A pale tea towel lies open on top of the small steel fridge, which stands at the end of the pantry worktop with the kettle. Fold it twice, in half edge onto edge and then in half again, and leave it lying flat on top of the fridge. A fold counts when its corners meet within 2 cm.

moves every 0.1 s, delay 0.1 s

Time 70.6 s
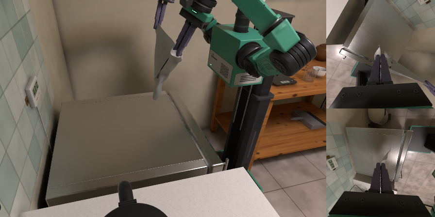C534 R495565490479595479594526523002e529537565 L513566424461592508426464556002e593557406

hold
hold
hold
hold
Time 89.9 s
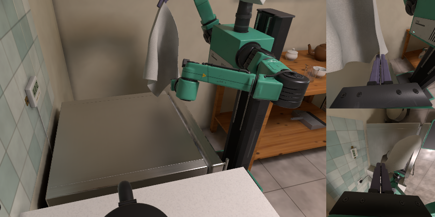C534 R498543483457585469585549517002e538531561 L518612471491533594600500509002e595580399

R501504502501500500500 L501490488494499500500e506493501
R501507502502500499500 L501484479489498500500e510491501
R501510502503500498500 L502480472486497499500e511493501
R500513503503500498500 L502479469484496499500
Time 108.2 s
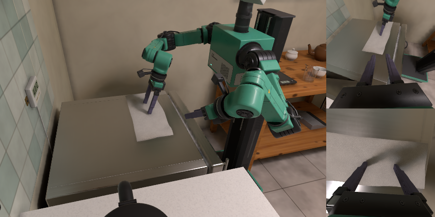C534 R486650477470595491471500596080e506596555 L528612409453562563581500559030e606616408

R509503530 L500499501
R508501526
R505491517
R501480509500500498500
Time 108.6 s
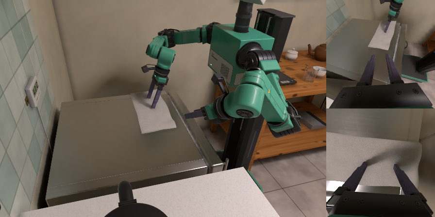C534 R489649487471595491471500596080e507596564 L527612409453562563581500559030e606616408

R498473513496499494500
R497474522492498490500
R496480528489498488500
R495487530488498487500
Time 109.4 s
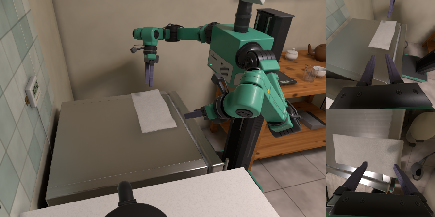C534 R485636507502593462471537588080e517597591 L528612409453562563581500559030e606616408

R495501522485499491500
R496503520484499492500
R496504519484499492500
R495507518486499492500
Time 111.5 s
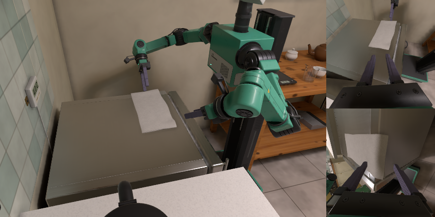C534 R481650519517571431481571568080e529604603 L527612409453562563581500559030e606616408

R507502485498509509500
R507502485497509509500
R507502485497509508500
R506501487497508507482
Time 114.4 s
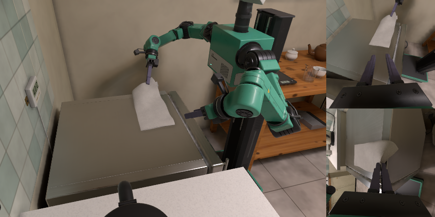C534 R483641515492568427480571568003e538596611 L527612409453562563581500559030e606616408

R494496528504500501500
R492493534508500502500
R492490534512500503500
R493489529516500504500
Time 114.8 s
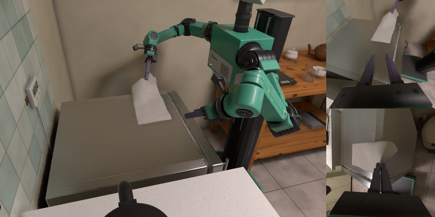C534 R480639528490575435478562575003e541591614 L528612409453562563581500559030e606616408

R495489522518500505500
R497488513519500505500
R499486505519500505500
R501486498519500505500
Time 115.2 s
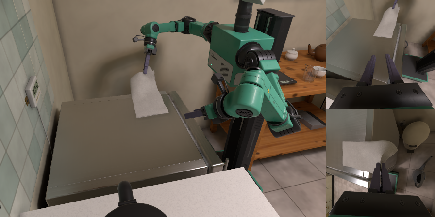C534 R478633534484589457474538589003e537591611 L527612409453562563581500559030e606616408

R503486493519500505500
R504485489519500506500
R504485487519500506500
R504486487519500505500
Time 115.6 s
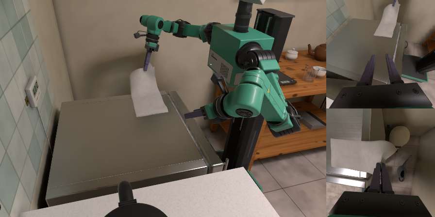C534 R479627530476596484472509596003e524594601 L527612409453562563581500559030e606616408

R505487486519500505500e469490465
R506487484519500505500e472480464
R506487483519500506500e475476461
R506489482518500506500e480474458 Le500499499
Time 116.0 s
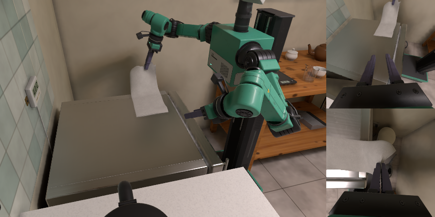C534 R481622523468594511473480594003e512587584 L527612409453562563581500559030e606616408

R507491480518499505500e485467457
R507493480518499505500e491461455
R507494481518500505500e497462453
R507494481518500505500e503466450
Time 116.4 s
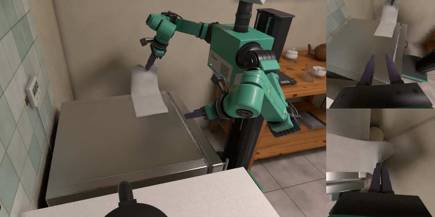C534 R484619514461584537475452584003e508571564 L527612409453562563581500559030e606616408

R507495479517500505500e508471446
R509497472516500505500e514478440
R511500465514500504500e519487436
R512505461510499503500e524494439
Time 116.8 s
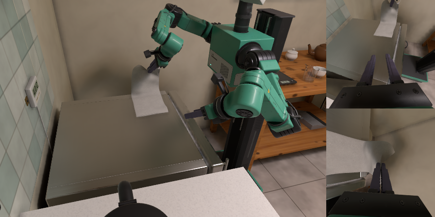C534 R487618502456569557480430569003e514561538 L527612409453562563581500559030e606616408

R513509460506499502500e527499446
R512512463499499500500e522505460
R510514466493499499500e514509475
R509516472489499497500
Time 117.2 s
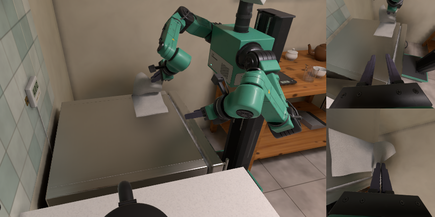C534 R492622485455567558481429568003e523563520 L528612409453562563581500559030e606616408

R508515479487499496500
R505510488491499497500
hold
hold
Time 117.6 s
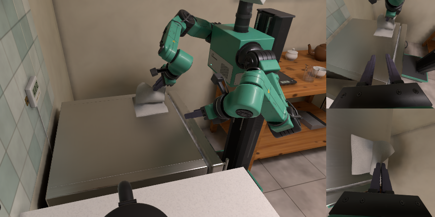C534 R494627478457575549478438576003e523565519 L527612409453562563581500559030e606616408

hold
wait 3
R501500503
R501500503499500500500
hold
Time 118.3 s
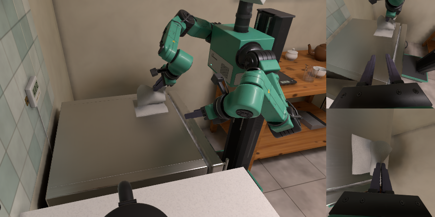C534 R494627479457576549478438576003e523564520 L528612409453562563581500559030e606616408

hold
R499489508
R496478516499500500500
R494472524497500499500e495477526
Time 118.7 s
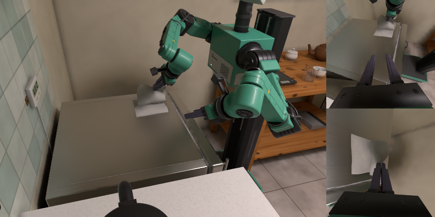C534 R494624480457576548478439576003e521561524 L527612409453562563581500559030e606616408

R493472530496500498500e496473533
R492479535494501498500
R491489538492501497500
R490496539489500496500
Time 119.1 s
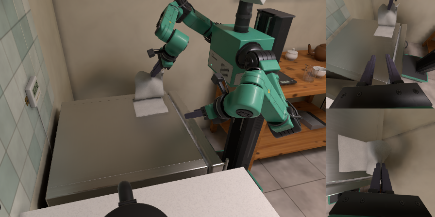C534 R490614494458581542477446581003e518551543 L528612409453562563581500559030e606616408

R490498540486500495500
R490498539484501495500
R491499537483501495500
R492502534483500495500
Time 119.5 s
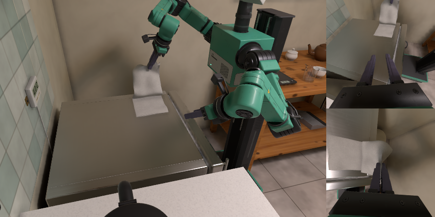C534 R485613510464591522474467591003e516553572 L527612409453562563581500559030e606616408

R493506532483500495500
R493514529484501495500
R493521526485501495500
R495526520490500497500
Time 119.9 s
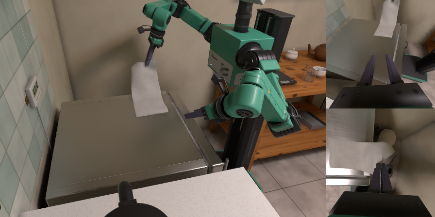C534 R481618523471596499472493596003e522565595 L528612409453562563581500559030e606616408

R497528514495500499500
R499527508
R500523504
R501513502
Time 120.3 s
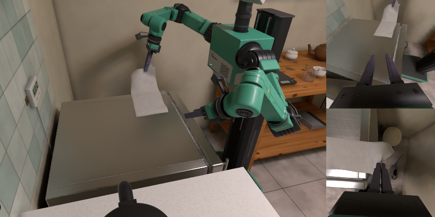C534 R480630529473596492472500596003e524571600 L527612409453562563581500559030e606616408

hold
hold
R501499501
hold
hold
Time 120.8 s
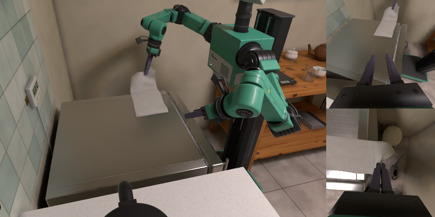C534 R480632529473596492472500596003e524572600 L527612409453562563581500559030e606616408

hold
R500499500
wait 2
R501500500
hold
R501498499504500501500
R502496496511500503500
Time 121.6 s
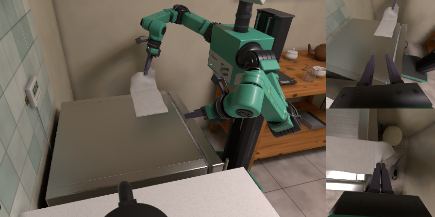C534 R480633528473596493472499596003e523571598 L527612409453562563581500559030e606616408

R503495493516500505500
R504495491518500505500
R504495490519500505500
R503495490519500506500
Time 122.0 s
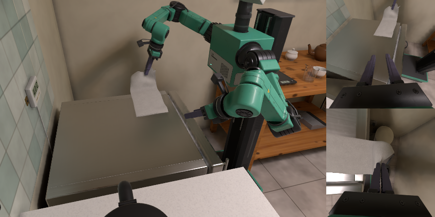C534 R481631525467593516473475593003e515563582 L527612409453562563581500559030e606616408

R504496490519500506500
R505496489518500505500e493488451
R504495489518500505500
R504495488518499505500
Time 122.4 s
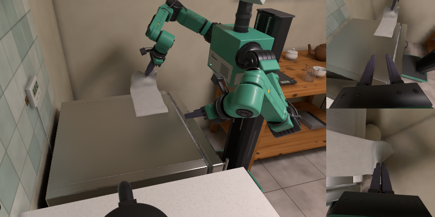C534 R482629520460582541477447582003e512558561 L527612409453562563581500559030e606616408

R505496488518499505500
R505496488518500506500e506500450
R505496485518500506500e511501447
R506496481517500505500e513508449
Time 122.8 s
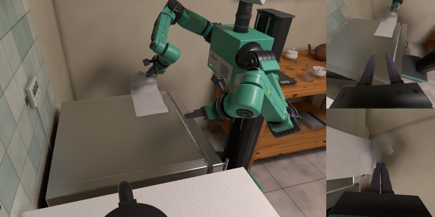C534 R484627514453563562482425564003e515559539 L527612409453562563581500559030e606616408

R508498475513499504500
R509500470
R510503469
R510506469497500499500
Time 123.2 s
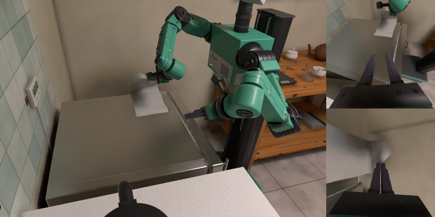C534 R487627501451551571485415551003e520565522 L528612409453562563581500559030e606616408

R509508469494499498500
R509510471490499498500
R508512475486499497500
R506512479484500496500
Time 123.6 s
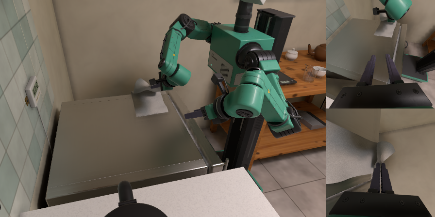C534 R491631488452560565483422560003e523569517 L528612409453562563581500559030e606616408

R505509485487500496500
hold
hold
R501500501499500500500
